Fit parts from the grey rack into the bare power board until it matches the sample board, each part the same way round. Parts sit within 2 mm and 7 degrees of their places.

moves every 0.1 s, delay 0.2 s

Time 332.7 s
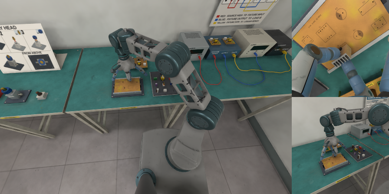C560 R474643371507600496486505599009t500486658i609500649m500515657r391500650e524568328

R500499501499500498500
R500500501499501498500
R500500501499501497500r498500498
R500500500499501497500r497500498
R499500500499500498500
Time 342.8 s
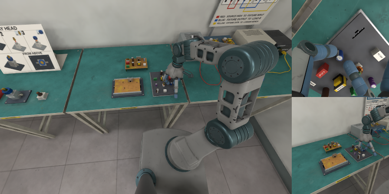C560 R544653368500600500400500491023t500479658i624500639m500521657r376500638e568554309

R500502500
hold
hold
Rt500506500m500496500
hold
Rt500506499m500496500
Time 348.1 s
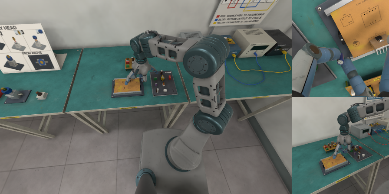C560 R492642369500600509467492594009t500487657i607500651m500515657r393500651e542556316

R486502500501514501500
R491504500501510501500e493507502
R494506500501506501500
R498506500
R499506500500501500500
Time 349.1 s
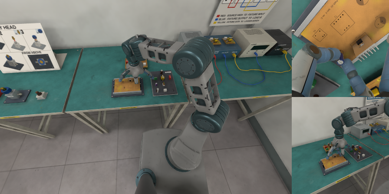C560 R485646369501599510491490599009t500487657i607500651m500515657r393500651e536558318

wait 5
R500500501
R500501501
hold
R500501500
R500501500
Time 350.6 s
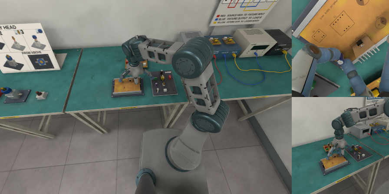C560 R485646370501599510491490599009t500487657i607500651m500515657r393500651e536559318

hold
hold
hold
hold
hold
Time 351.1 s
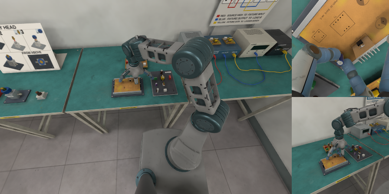C560 R485647370501599510491490599009t500487657i607500651m500515657r393500651e536559318

R500499500
Rt500502500
R500499499i502500499m500495498r498500499
R500499498500499499500i503500498r497500498
Rm500496498
R500500500500500500500
hold
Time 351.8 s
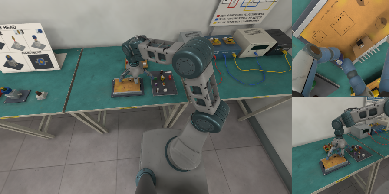C560 R485646369501599510490490599009t500486658i609500650m500515657r391500650e536558318

hold
hold
hold
R500499500
R500499500498500499500
R499499500496500499500
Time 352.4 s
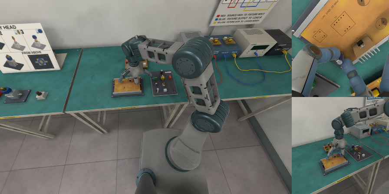C560 R485646369501599510490490599009t500486658i610500649m500515657r390500649e536558318

R499500501494500499500
R500500502493500499500
R500501502494500498500
R499500502495501499500
hold
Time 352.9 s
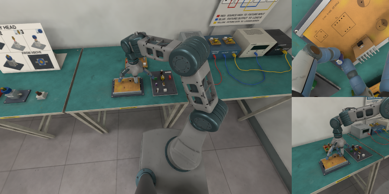C560 R485646369504600500490500600009t500486658i610500649m500515657r390500649e534561323

R501500500499500500500
hold
R500500500
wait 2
Rt500504498i501500499m500497499r499500499
hold
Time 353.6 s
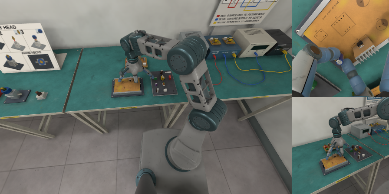C560 R485646370504600498491503600009t500486658i610500649m500515657r390500649e533561324

R500501500
hold
hold
hold
R500501500
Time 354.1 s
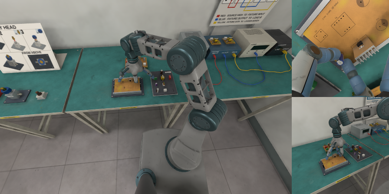C560 R485646370504600498491503600009t500487657i611500648m500516657r389500648e533561324

hold
R500501500
R500501500
R500502500
hold
R500501500
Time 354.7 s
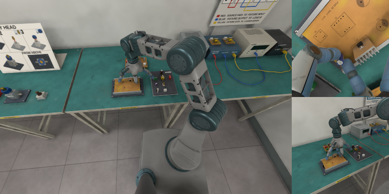C560 R485647370504600498491502600009t500487657i611500648m500516657r389500648e533561324

hold
R500501499
hold
hold
hold
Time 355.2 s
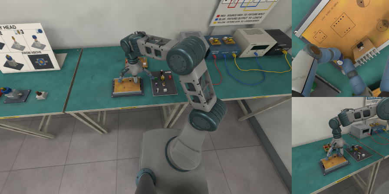C560 R485647370504600498491502600009t500487657i611500648m500516657r389500648e533562324

Rt500501499m500498499
Rt500499500m500501500
Rt500498500m500502500
Rt500496500m500504500
Rt500493500i504500498m500506500r496500498
Ri508500494m500506500r492500494
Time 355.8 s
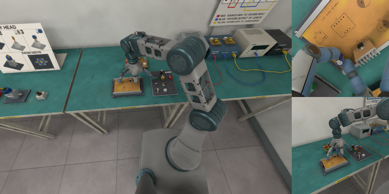C560 R485647369504600498491502600013t500485657i611500648m500517657r389500648e533562324

Ri509500493m500505500r491500493
Ri508500494m500504500r493500494
Ri506500495r495500495
Rm500499500
R500498500r498500498
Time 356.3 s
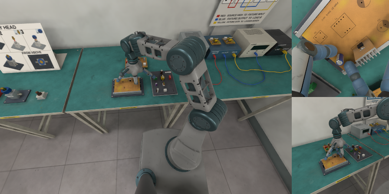C560 R485647369504600498491502600026t500479657i622500640m500524657r378500640e533562324

R500495500
R500491500m500498500r499500499
R500489500
R500488500
R501489501
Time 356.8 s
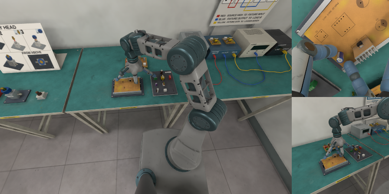C560 R485644369504600498491502600023t500479657i624500638m500522657r376500639e533561324

R500492501
hold
hold
hold
R502499501500502500500t500498500m500502500
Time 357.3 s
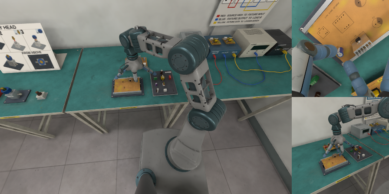C560 R485641370504600498491503600023t500479657i624500638m500521657r376500638e534560323

R504498502500505500500
R507497503500509500500
R509497504500512500500
R512497506501516500500
R515498508501518500500
R517499509501519500500
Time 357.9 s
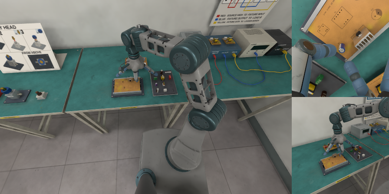C560 R488640371504600498505502600027t500477657i624500638m500523657r376500638e536559323

R518499510500519500500
R520499510500520500500
R522499511501520500500
R523500512501519500500
R523500513501519500500
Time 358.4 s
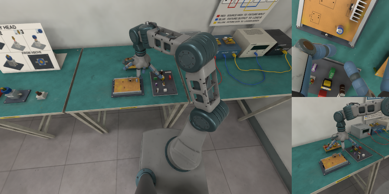C560 R497639376503600497540501591027t500477657i624500638m500523657r376500638e542558324

R525500513501519500500
R525500512501519500500
R524500512501519500500e513503502
R523500512500520501500
R523500512500520501500
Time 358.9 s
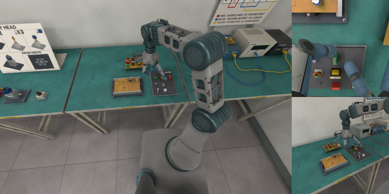C560 R510639383502600498570500572027t500477657i624500638m500523657r376500638e548558325

R522500512501519500500
R521501511501519500500
R520501510501519500500
R518503509501519500500
R515504508501519500500
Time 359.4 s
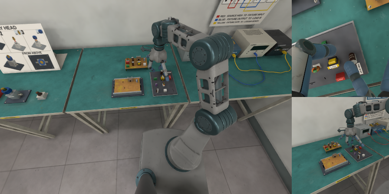C560 R521640389501600499591500542027t500477657i624500638m500523657r376500638e553559327

R513504506501517500500
R511504505500514500500
R507504503500510500500
R504504502500507500500
R502504501
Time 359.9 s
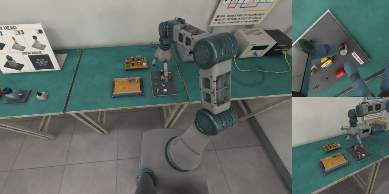C560 R528642392500600499599500513027t500477657i624500638m500523657r376500638e556560328

R501504501
R500503500
hold
hold
R500500500
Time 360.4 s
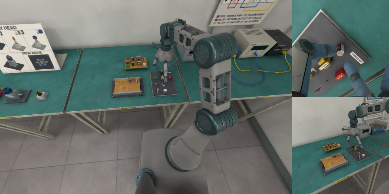C560 R529644393500600499600500509027t500477657i624500638m500523657r376500638e556560329

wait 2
R500502500
R500504500
R500506500501500500500
R500507500
R500508500
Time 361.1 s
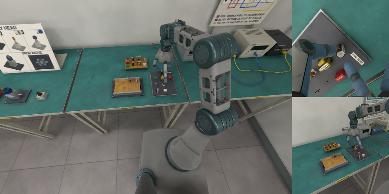C560 R529646393500600500600500509027t500477657i624500638m500523657r376500638e556560329

R500509500
R500509500
R500507500
R500505500
R500504500
